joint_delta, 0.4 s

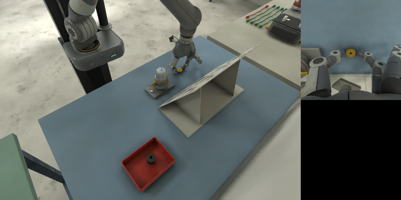R joints -24 28 26 109 -31 55 -46, 421 361 23, 0 0 -100, 0 100 0, 36, tips 0 -31 175, 30 122 160, 0 28 178, -30 125 157. Torso joints 668. Camera 878 -164 631, -49 35 -80, 57 82 1

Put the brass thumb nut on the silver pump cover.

R500500500500500499500492t500505501i500503498m500496500r500500500
